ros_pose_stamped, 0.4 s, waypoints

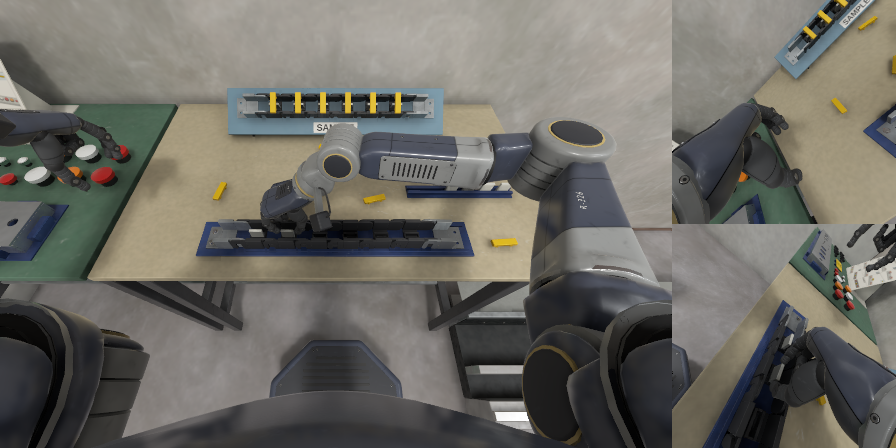R 384 109 893, 0 1 -100, 2 100 1, 18, tips 16 24 124, 15 70 125, 7 44 67, -10 42 57, -22 41 52. L 433 437 1031, 0 0 -100, -98 17 0, 64, tips 15 -7 125, 24 -86 126, 6 -86 126, -10 -40 66, -21 -40 59. Base. Head 0 58. Camera 102 2 1371, 53 0 -85, 0 -100 0
right_pose: {position: {x: 0.3843, y: 0.1093, z: 0.8928}, orientation: {x: -0.008, y: -1.000, z: -0.004, w: 0.002}}
right_gripper: {position: 0.0183}
right_thumb: {thumb_x: 0.0155, thumb_y: 0.0236, thumb_z: 0.1241}
right_index: {index_x: 0.0147, index_y: 0.0700, index_z: 0.1254}
right_middle: {middle_x: 0.0068, middle_y: 0.0439, middle_z: 0.0667}
right_ring: {ring_x: -0.0103, ring_y: 0.0420, ring_z: 0.0573}
right_little: {little_x: -0.0222, little_y: 0.0405, little_z: 0.0519}
left_pose: {position: {x: 0.4327, y: 0.4371, z: 1.0315}, orientation: {x: -0.643, y: 0.766, z: 0.001, w: 0.000}}
left_gripper: {position: 0.0641}
left_thumb: {thumb_x: 0.0149, thumb_y: -0.0073, thumb_z: 0.1245}
left_index: {index_x: 0.0238, index_y: -0.0864, index_z: 0.1255}
left_middle: {middle_x: 0.0062, middle_y: -0.0864, middle_z: 0.1258}
left_ring: {ring_x: -0.0097, ring_y: -0.0403, ring_z: 0.0659}
left_little: {little_x: -0.0215, little_y: -0.0395, little_z: 0.0594}
base: {forward: 0.0000, left: 0.0000, turn_left: 0.000}
head: {pan: 0.002, tilt: 1.013}

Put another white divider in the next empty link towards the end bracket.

right_pose: {position: {x: 0.3981, y: 0.0677, z: 0.9331}, orientation: {x: -0.008, y: -1.000, z: -0.005, w: 0.002}}
right_gripper: {position: 0.0186}
right_thumb: {thumb_x: 0.0157, thumb_y: 0.0243, thumb_z: 0.1242}
right_index: {index_x: 0.0148, index_y: 0.0698, index_z: 0.1254}
right_middle: {middle_x: 0.0064, middle_y: 0.0430, middle_z: 0.0724}
right_ring: {ring_x: -0.0103, ring_y: 0.0405, ring_z: 0.0654}
right_little: {little_x: -0.0216, little_y: 0.0394, little_z: 0.0590}
left_pose: {position: {x: 0.4327, y: 0.4371, z: 1.0318}, orientation: {x: -0.643, y: 0.766, z: 0.000, w: 0.000}}
left_gripper: {position: 0.0644}
left_thumb: {thumb_x: 0.0149, thumb_y: -0.0075, thumb_z: 0.1245}
left_index: {index_x: 0.0238, index_y: -0.0866, index_z: 0.1255}
left_middle: {middle_x: 0.0061, middle_y: -0.0866, middle_z: 0.1259}
left_ring: {ring_x: -0.0097, ring_y: -0.0403, ring_z: 0.0660}
left_little: {little_x: -0.0213, little_y: -0.0395, little_z: 0.0594}
head: {pan: -0.001, tilt: 1.010}
